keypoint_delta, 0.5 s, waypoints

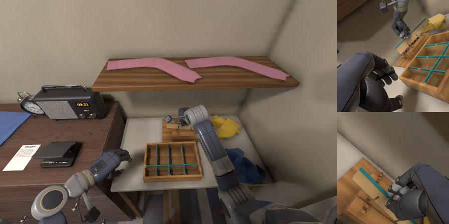R 73 561 484, 1 99 10, -14 -10 99, 0, tips 17 41 123, 21 55 126, 4 52 124, -13 48 121, -28 50 109. L -170 536 246, 27 88 39, -50 47 -72, 29, tips 15 -25 124, 21 -69 125, 4 -69 125, -12 -70 122, -28 -72 109. Base. Head -3 44. Camera 1473, 0 70 71, 100 0 0

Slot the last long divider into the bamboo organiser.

R500489501500501496499500505t504536478i498475487m501491495r501495498l500501500 L500500500498502497502498503t500500500i500500500m500500500r500500500l500500500 B500500500
